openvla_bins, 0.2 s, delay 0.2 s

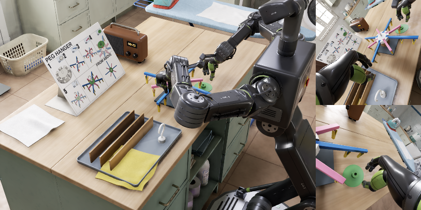R 253 -147 2022, 0 80 60, -33 -57 75, 38, tips 15 21 125, 24 74 125, 6 73 125, -10 41 66, -21 39 59. L 50 -51 1672, -1 80 60, 34 57 -75, 22, tips 15 -28 125, 24 -65 126, 6 -66 125, -10 -40 66, -21 -39 59. Base. Camera 1162, 0 -80 -60

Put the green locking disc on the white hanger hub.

127 130 129 128 128 128 101 128 128 128 128 128 128 128 128 128 128 128 128 128 128 128 128 128 128 128 128 128 58 128 128 128 128 128 128 128 128 128 128 128 128 128 128 128 128 128 128
